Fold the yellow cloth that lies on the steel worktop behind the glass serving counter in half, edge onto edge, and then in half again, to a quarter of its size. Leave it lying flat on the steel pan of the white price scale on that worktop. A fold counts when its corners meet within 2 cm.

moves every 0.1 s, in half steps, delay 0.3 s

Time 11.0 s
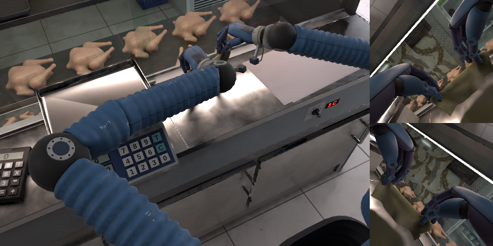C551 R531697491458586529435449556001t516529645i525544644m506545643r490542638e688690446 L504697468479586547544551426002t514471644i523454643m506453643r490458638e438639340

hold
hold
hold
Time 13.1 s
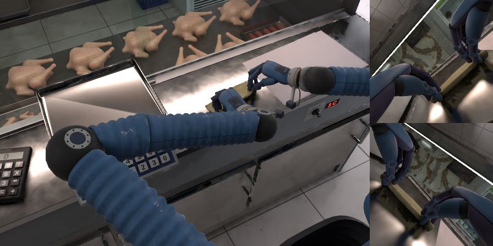C551 R557714460457586530435448556001t516529645i525544644m506545642r490542638e717698433 L530713438478585548544552427002t514471644i523454643m506453643r490458638e443643348

hold
hold
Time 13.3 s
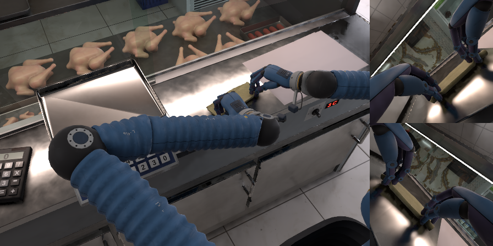C551 R558716459458586529435449556001t516529645i525544644m506545642r490542638e718700432 L531715436478586547544551426002t514471644i523454643m506453643r490458638e443645349

R501496496 L499496497i497510495
R502496494t500511500i497496497m500501499r500505500 L500494496t501493500i499501497m500498498r499491501
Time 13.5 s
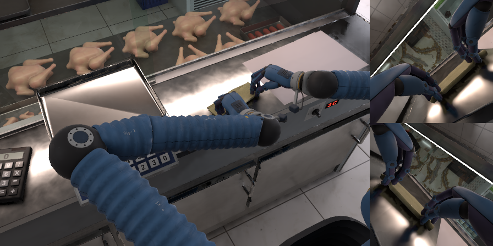C551 R559715458458586529435449556001t516529645i525544644m506545642r490542638e718699432 L531716435479586547544551426002t514471644i523454643m506453643r490458638e443645349

R502494494t499499500i499509499m500511500r499515501 L502494494t500510501i500485500m500488499r499475502
R502494494t499491500i499516500m500516500r500521501 L503494493t500522500i501474500m500473500r500470501
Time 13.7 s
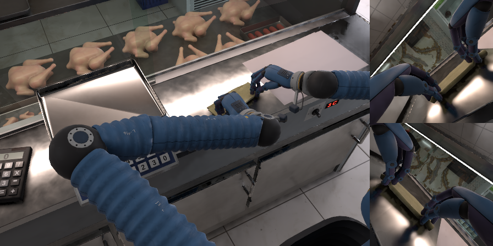C551 R559716458458586529435449556001t516529645i525544644m506545642r490542638e719699432 L531716435479586547544551426002t514471644i523454643m506453643r490458638e443645349

R503494493t499488500i500516499m500514500r500514499 L503496493t500525499i500478500m500477500r501481499
Ri499512499m500509500r500508499 L502496494t500515498i499483499m500485499r501491498
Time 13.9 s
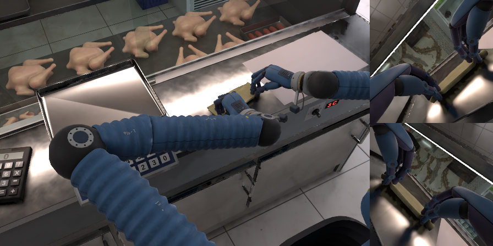C551 R559716458458586529435449556002t516530645i525546644m506548642r490545638e719699432 L531715435479586547544551426004t515470644i523452643m506451643r489453638e443644349

R500494494t500497500i499505499m500503500 L502496494t500505499m500494500r500494499
R503492493i499501500r500502500 L503492493t500503499i500496500
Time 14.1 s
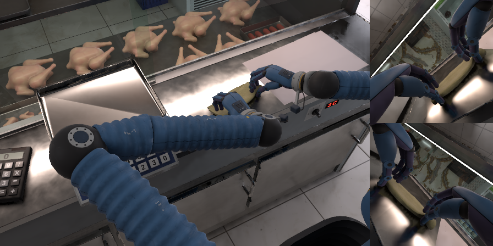C551 R559715458458586529435449556023t515522645i524559643m506561642r489562638e719699431 L532715435479586547544551426044t515489645i524431643m506429643r489429639e443644350

R509474489495500496500e504476500 L506474490497500497500m500499500e500488496
R517452485490500492500 L510454487492500493500e500478489
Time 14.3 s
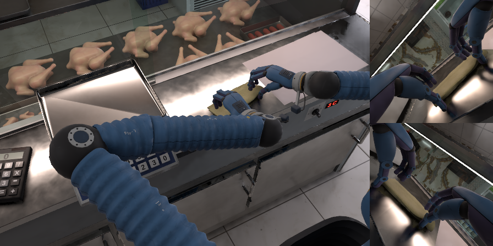C551 R560715457458586529435449556030t514519645i524564642m506564642r489563637e719699431 L532715434479586547544551426052t515493644i523425642m506425642r490427638e443644350

R533434492484504485500 L513440494485506490500t501500500e494468478
R552436504480508479500 L516444509477512487500t501500500
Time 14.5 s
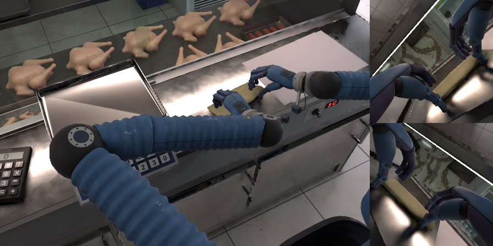C551 R561714456459587528434450557030t515519645i523564642m506564642r489564637e720697431 L533713434479586546544550426055t515494644i523423642m506423642r489423638e443643349

R565436520481510477500 L515456528476518486500t499500500
R570444530484512476500 L511476541473522487500t499500500
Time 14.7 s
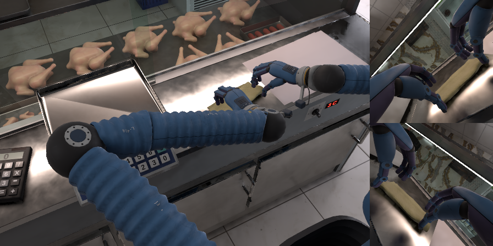C551 R563709455461589525433454559030t515519645i523564642m506564642r489565637e720694431 L534709433482588543545547424055t515494644i523423642m506424642r489423638e443641348

R571448537484512476500 L510492551472524489500
R569450537486512477500 L508496555473526491500e508506512
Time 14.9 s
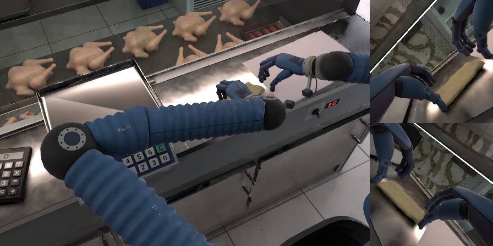C551 R571701457471594519432466565030t515519645i523564642m506564642r489565637e724685430 L537703435490593534542535416055t515494644i523423642m506424642r489423638e442638345

R559458530487510478500e508468497 L508502555474526496500
R547466523490508481500e503472499 L508502555475526498500
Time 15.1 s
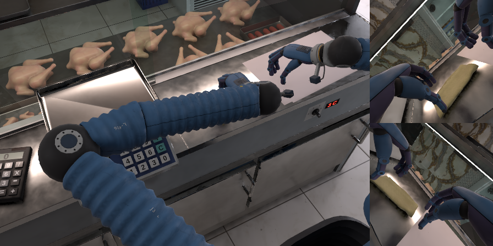C551 R577698460478596515432473569030t515519645i523564642m506564642r489565637e725683430 L538703439494596527537527411055t514494644i523423642m506424642r489423638e441638344

R534474518494506487500 L510502551477526499500
R522482511497504492500 L508500544480526501500
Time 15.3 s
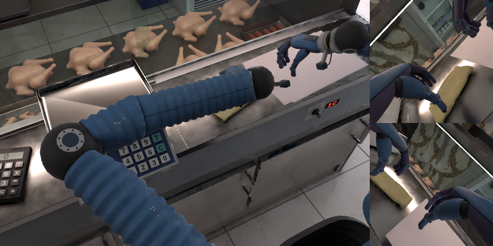C551 R587692464487599510434485573030t515519645i523564642m506564642r489565637e727677429 L539703446499599515527514405055t514494644i523423642m506424642r489423638e443638346

R509490504 L506500524488540502500
R503494499501502498500 L500496506496558500500
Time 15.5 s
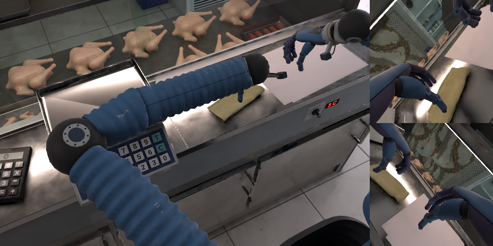C551 R590690466492599508435489575030t515519645i523564642m506564642r489565637e727676428 L540704450500600508520507402055t514494644i523423642m506424642r489423638e444638348

L495496496500570500500e471538482
L497496497501578498500
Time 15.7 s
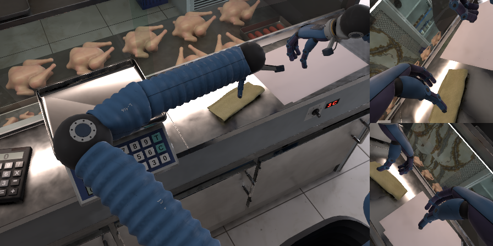C551 R592689467494600506435491576030t515519645i523564642m506564642r489565637e727675428 L542704454500600501510501400055t514494644i523423642m506424642r489423638e447639351

R499496497 L499496497501580498500
L499498497501578498500
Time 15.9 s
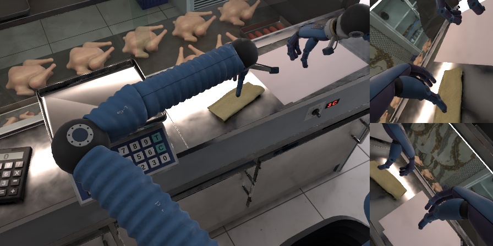C551 R592689467494600507436491576030t515519645i523564642m506564642r489565637e727674428 L541704454499600499486499401055t514494644i523423642m506424642r489423638e445642350

L499498497501564498500e496552511
L497498497501548498500
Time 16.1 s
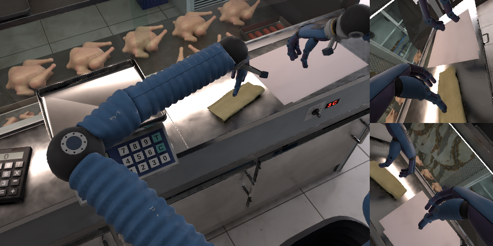C551 R592689467495600507436491576030t515519645i523564642m506564642r489565637e727675428 L542704454499600500452499412055t514494644i523423642m506424642r489423638e441649348

L500496496501528498500
hold
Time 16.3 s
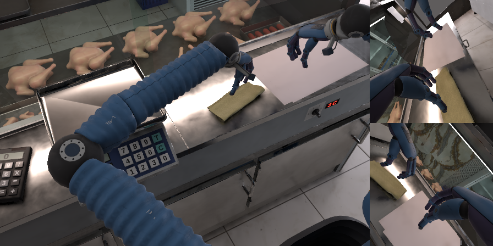C551 R592689467494600507436491576030t515519645i523564642m506564642r489565637e727675428 L542704454499600500436500423055t514494644i523423642m506424642r489423638e440652349

L499496497500502500500
hold
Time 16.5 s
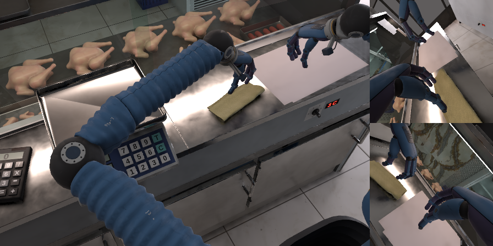C551 R592689467494600507436491576030t515519645i523564642m506564642r489565637e727675428 L541704454500600500425500434055t514494644i523423642m506424642r489423638e440655349

hold
hold
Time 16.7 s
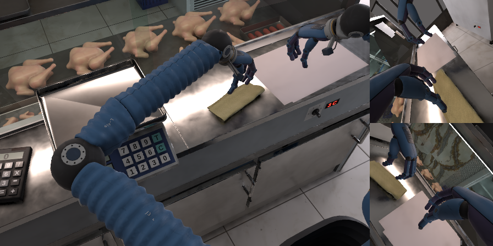C551 R592689467494600507436491576030t515519645i523564642m506564642r489565637e727675428 L542704454500600500424500436055t514494644i523423642m506424642r489423638e440657350

L507516483499502502500
L512536470
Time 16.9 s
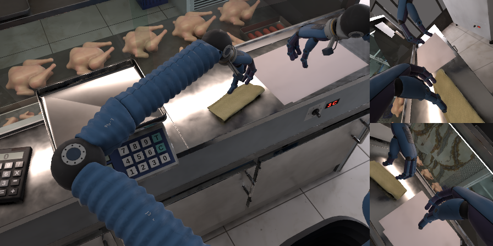C551 R592689467494600507436491576030t515519645i523564642m506564642r489565637e727675428 L542704454500600500423500436055t514494644i523423642m506424642r489423638e440657350

L515542467499504502500
L513536473e499514502
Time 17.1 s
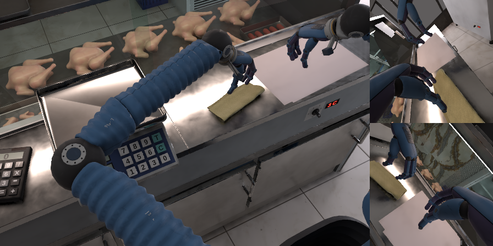C551 R592689467494600507436491576030t515519645i523564642m506564642r489565637e727675428 L542704454500600500423500436055t514494644i523423642m506424642r489423638e440657350

L509528482497502501500
L501520492
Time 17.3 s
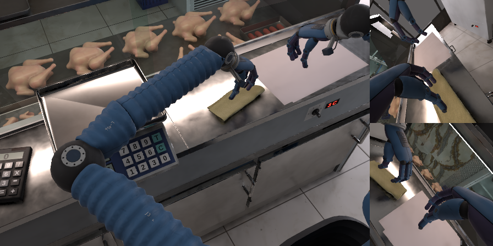C551 R592689467494600507436491576030t515519645i523564642m506564642r489565637e727675428 L543709451499600500423499437055t514494644i523423642m506424642r489423638e439659349

L499514497500500500500
L496506500
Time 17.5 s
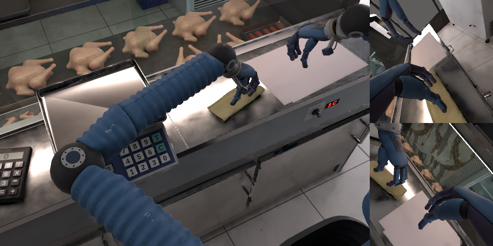C551 R592689467494600507436491576030t515519645i523564642m506564642r489565637e727675428 L545713448499600500422499437055t514494644i523423642m506424642r489423638e439660349

L494500504
L493496506
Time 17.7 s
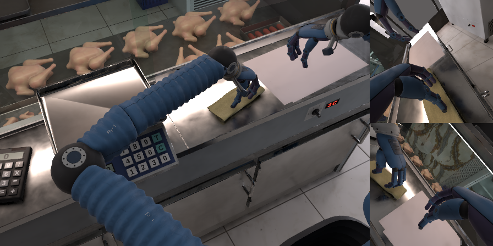C551 R592689467494600507436491576030t515519645i523564642m506564642r489565637e727674428 L545716448498600499422498438055t514494644i523423642m506424642r489423638e439660349

L493496506
L491496505
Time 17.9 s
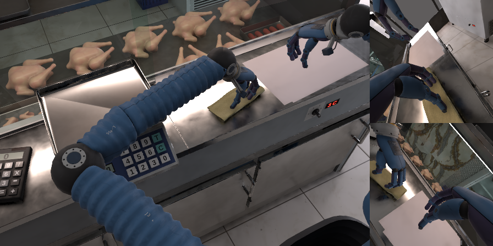C551 R592689467494600507436491576030t515519645i523564642m506564642r489565637e727674428 L544716449498600499422498437055t514494644i523423642m506424642r489423638e439661349

hold
L497496501
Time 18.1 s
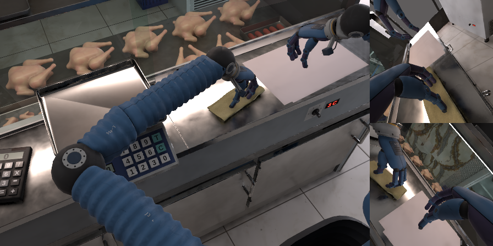C551 R592689467494600507436491576030t515519645i523564642m506564642r489565637e727674428 L544716449498600499422498438055t514494644i523423642m506424642r489423638e439662349

hold
hold
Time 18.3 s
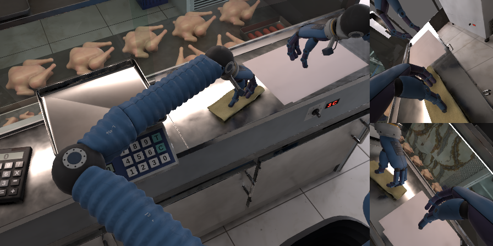C551 R592689467494600507436491576030t515519645i523564642m506564642r489565637e727674428 L543716450498600499422498438055t514494644i523423642m506424642r489423638e439662350

hold
L509496482
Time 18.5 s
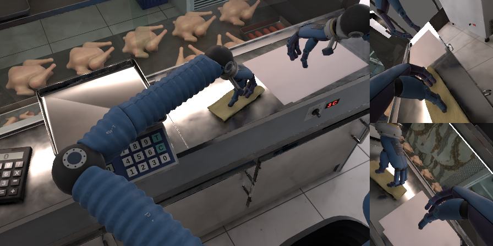C551 R592689467494600507436491576030t515519645i523564642m506564642r489565637e727674428 L543716450498600499422498438055t514494644i523423642m506424642r489423638e439662350

L518496471
L513500477
L506504491e501504503
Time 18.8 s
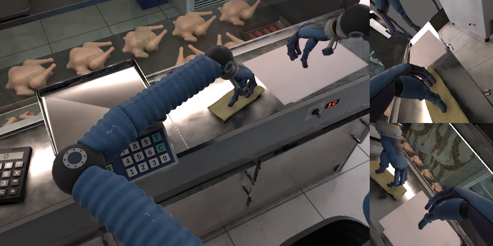C551 R592689467494600507436491576030t515519645i523564642m506564642r489565637e727674428 L543716450498600499422498438055t514494644i523423642m506424642r489423638e439662350

L501504498e504502506
L498500499
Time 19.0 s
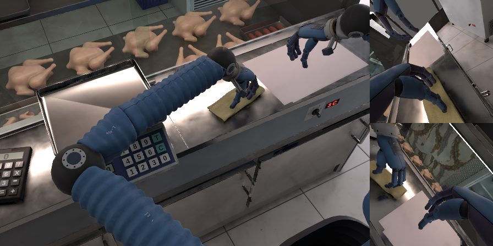C551 R592689467494600507436491576030t515519645i523564642m506564642r489565637e727674428 L545716448498600499422498438055t514494644i523423642m506424642r489423638e439662349

L495498502
L491496505
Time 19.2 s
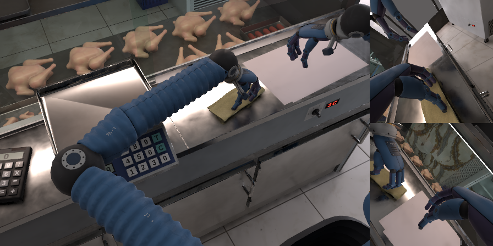C551 R592689467494600507436491576030t515519645i523564642m506564642r489565637e727674428 L545717447498600499422498437055t514494644i523423642m506424642r489423638e439662349

L491498507
L491498507
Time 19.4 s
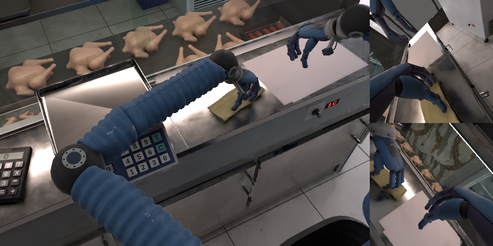C551 R592689467495600507436491576030t515519645i523564642m506564642r489565637e727675428 L545717447498600499422498438055t514494644i523423642m506424642r489423638e439661349

Lt501500500
hold
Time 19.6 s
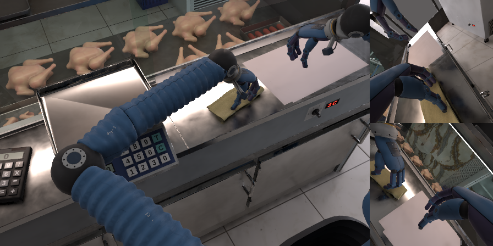C551 R592689467494600507436491576030t515519645i523564642m506564642r489565637e727675428 L544717448498600499422498438055t514494644i523423642m506424642r489423638e439662349

hold
L499488497
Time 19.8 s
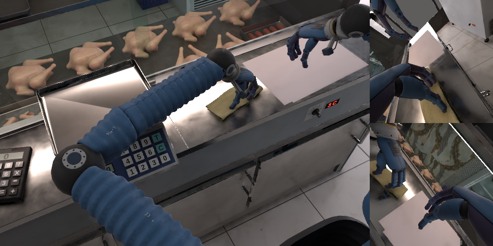C551 R592689467494600507436491576030t515519645i523564642m506564642r489565637e727675428 L544717449498600499422498438055t514494644i523423642m506424642r489423638e439662349

L497480501
L494480510500502500500
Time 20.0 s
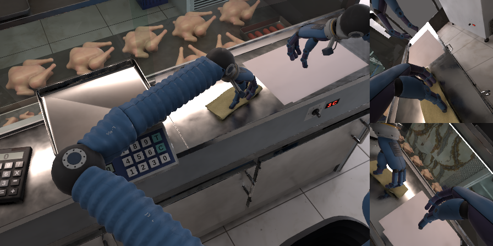C551 R592689467494600507436491576030t515519645i523564642m506564642r489565637e727675428 L544717449498600499422498438055t515494644i523423642m506424642r489423638e439662349

L487486521500504500500
L485494526500504500500
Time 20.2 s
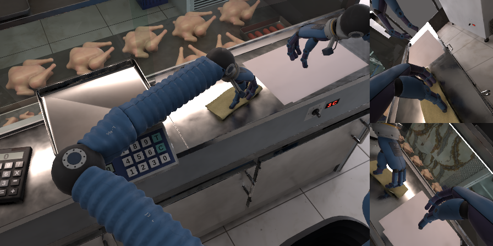C551 R592689467494600507436491576030t515519645i523564642m506564642r489565637e727675428 L544717449498600499422498438055t515494644i523423642m506424642r489423638e439662349

L485502526500504500500e511510515
L490510515
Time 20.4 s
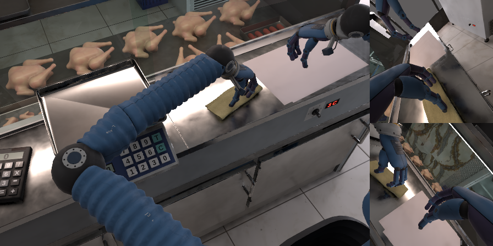C551 R592689467494600507436491576030t515519645i523564642m506564642r489565637e727675428 L543715450498600499422498438055t515494644i523423642m506424642r489423638e439661350

L497514503
L500516496
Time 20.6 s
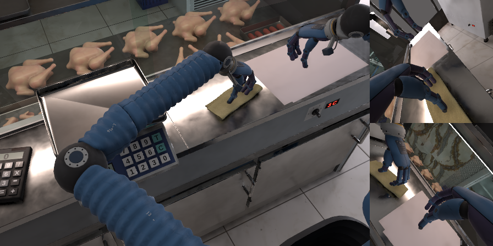C551 R592689467494600507436491576030t515519645i523564642m506564642r489565637e727675428 L542714453498600499421498439055t515494644i523423642m506424642r489423638e440663351

L499510497
L499506497t499500500
